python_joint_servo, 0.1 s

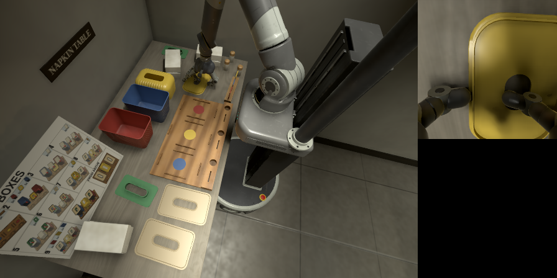R joints 31 41 -8 124 17 18 -57, 398 -266 5, 2 0 -100, 99 -10 2, 40, tips 0 -34 158, 30 114 165, 0 29 160, -30 114 165. Torso joints 777. Base. Camera 204 553 836, 7 -48 -88, -96 -26 7
arm.servo_j([0.549, 0.718, -0.136, 2.160, 0.297, 0.314, -0.993])
arm.gripper.move(0.040)
arm.move_thumb(0.000, -0.034, 0.158)
arm.move_index(0.030, 0.114, 0.165)
arm.move_middle(0.000, 0.029, 0.160)
arm.move_ring(-0.030, 0.114, 0.165)
torso.move(0.777)
base.move(0.000, 0.000, 0.000)

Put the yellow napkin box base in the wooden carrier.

arm.servo_j([0.525, 0.719, -0.156, 2.152, 0.283, 0.339, -0.984])
arm.gripper.move(0.025)
arm.move_thumb(0.000, -0.028, 0.156)
arm.move_index(0.030, 0.107, 0.169)
arm.move_middle(0.000, 0.024, 0.158)
arm.move_ring(-0.030, 0.108, 0.170)
